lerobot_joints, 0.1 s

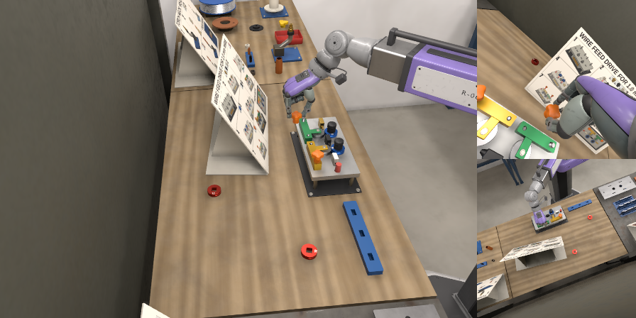R joints 53 90 67 28 -65 -52, 492 -437 158, 0 0 -100, 99 -13 0, 9, tips 15 25 122, 15 66 123, 7 32 70, -8 28 64, -17 31 56. Torso joints 708. Base. Camera 822 462 834, -12 -74 -67, -98 21 -5
{"j1.pos": 53.0, "j2.pos": 90.1, "j3.pos": 66.8, "j4.pos": 28.2, "j5.pos": -65.1, "j6.pos": -51.8, "grip.pos": 10, "thumb_x.pos": 14.7, "thumb_y.pos": 25.3, "thumb_z.pos": 121.8, "index_x.pos": 15.1, "index_y.pos": 66.4, "index_z.pos": 122.7, "middle_x.pos": 6.7, "middle_y.pos": 32.2, "middle_z.pos": 70.0, "ring_x.pos": -7.7, "ring_y.pos": 28.2, "ring_z.pos": 64.4, "little_x.pos": -16.8, "little_y.pos": 31.3, "little_z.pos": 56.3, "t1.pos": 707.8, "forward.pos": 0.0, "left.pos": 0.0, "turn_left.pos": 0.0}

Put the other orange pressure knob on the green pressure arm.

{"j1.pos": 56.2, "j2.pos": 90.0, "j3.pos": 76.2, "j4.pos": 29.2, "j5.pos": -66.5, "j6.pos": -55.0, "grip.pos": 0, "thumb_x.pos": 16.2, "thumb_y.pos": 35.6, "thumb_z.pos": 119.3, "index_x.pos": 17.2, "index_y.pos": 55.5, "index_z.pos": 120.9, "middle_x.pos": 6.6, "middle_y.pos": 31.9, "middle_z.pos": 70.4, "ring_x.pos": -7.9, "ring_y.pos": 28.4, "ring_z.pos": 63.7, "little_x.pos": -16.3, "little_y.pos": 30.8, "little_z.pos": 57.4, "t1.pos": 707.8, "forward.pos": 0.0, "left.pos": -0.2, "turn_left.pos": 0.0}
